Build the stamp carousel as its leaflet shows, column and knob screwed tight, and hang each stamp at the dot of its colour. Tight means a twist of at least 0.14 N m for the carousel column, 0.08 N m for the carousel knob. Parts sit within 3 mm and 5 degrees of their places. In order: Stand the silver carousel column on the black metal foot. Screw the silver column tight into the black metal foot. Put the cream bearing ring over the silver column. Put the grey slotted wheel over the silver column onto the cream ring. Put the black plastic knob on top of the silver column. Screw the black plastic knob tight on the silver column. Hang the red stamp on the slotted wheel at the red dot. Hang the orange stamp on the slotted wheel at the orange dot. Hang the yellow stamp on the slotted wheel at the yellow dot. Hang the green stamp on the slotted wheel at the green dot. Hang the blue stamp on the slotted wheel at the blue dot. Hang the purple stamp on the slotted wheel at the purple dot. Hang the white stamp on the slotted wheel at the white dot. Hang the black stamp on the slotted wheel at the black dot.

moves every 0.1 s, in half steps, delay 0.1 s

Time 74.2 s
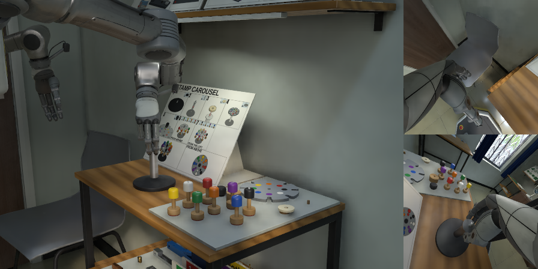C513 R462580569501600499495499400034t515527634i526576635m507577635r489547560e472501518 L382559612537586464537451421104t509510633i525388635m506387635r489387631e288517610

R498498496502604500500t501511497
R498498496502604502500t501511497
R500500498502604502500t501511497
R500498498502604502500t501512498
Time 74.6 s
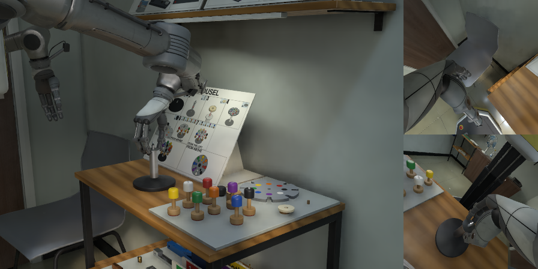C513 R462580569501600498426499432033t515526634i526576635m507576635r489547560e479508509 L382559612537586464537451421104t509510633i525388635m506387635r489387631e287517610

R498498496502604500500t501511498
R498498496502604502500t501511498
R498498498502604502500t501512498
R498498498502602502500
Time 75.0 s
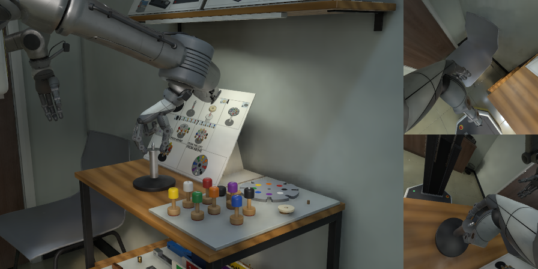C513 R462580569500600499400500503033t515526634i526575635m507575635r489547560e491515489 L382559612537586464537451421104t509510633i525388635m506387635r489387631e287517610

R498498498504584502500
R498496498504562502500
R496496498502536502500
hold
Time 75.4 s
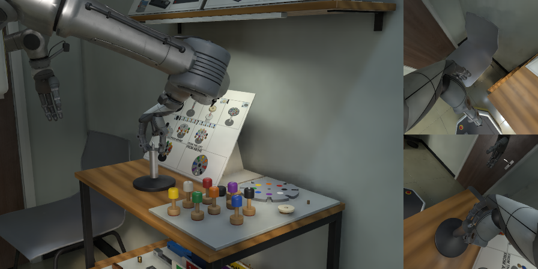C513 R462580570499600500421500562033t514525634i526575635m507575634r489547560e497516474 L382559612537586464537451421104t509510633i525388635m506387635r489387631e287517610

Rt502514497m500497499
hold
R498498498500500500500
hold
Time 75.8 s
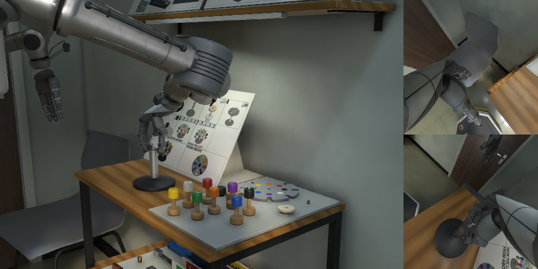C513 R462580570499600500425499566033t514525634i526574635m507574634r489547560e498515472 L382559612537586464537451421104t509510633i525388635m506387635r489387631e287517610

hold
hold
R498498498500496500500t501512498i499496499m500498499
R498498498500488500500t501505499i499498499m500499499
R498496498502470500500t500499500i500501500m500501500
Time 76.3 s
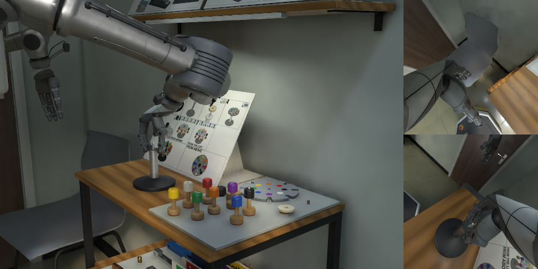C513 R462580570499600500424499565033t514525634i526575635m507575634r489547560e498515472 L382559612537586464537451421104t509510633i525388635m506387635r489387631e287517610

R498498498500448500500
R498498498500422500500t500499500m500501500
R498498498500402500500i500501500m500501500
R498500498498394500500t500498500i500502500m500503500
